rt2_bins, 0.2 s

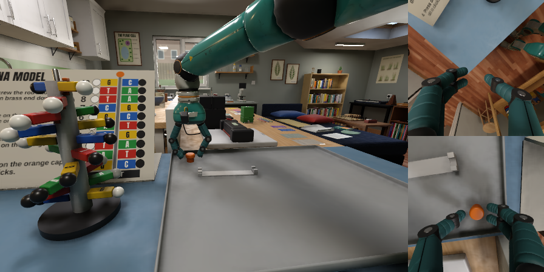R 664 -204 34, 1 -2 -100, 42 91 -1, 38, tips 0 -28 146, 12 27 147, -12 26 147. L 464 333 291, 0 0 -100, -91 -42 0, 30, tips 0 24 145, 12 -23 147, -12 -23 147. Base. Head -24 15. Camera 191 -38 218, 88 -39 -26, -40 -91 0

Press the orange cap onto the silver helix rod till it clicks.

0 128 128 126 128 128 128 176 128 128 128 128 128 128 128 128 128 128 128 128 128 128 128 195 128 128 128 128 128 128 128 128 128 128 128 128 128 128
